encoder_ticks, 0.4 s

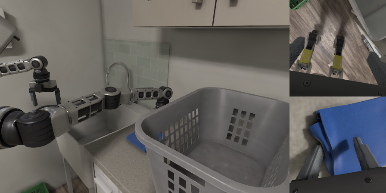R joints 92 31 101 34 70 102 69, 385 -600 943, -26 20 -95, -68 65 32, 54. L joints 105 6 -82 85 104 -100 81, 401 -41 1080, 0 0 -100, 0 -100 0, 110. Torso joints 401. Camera -403 -555 1436, 93 2 -36, 2 -100 1
3099,2396,3193,2438,2848,3207,2829,54,3239,2119,1110,3013,3231,908,2968,110,401

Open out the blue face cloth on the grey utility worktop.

3114,2350,3184,2535,2853,3169,2783,37,3239,2118,1110,3013,3231,908,2968,110,401
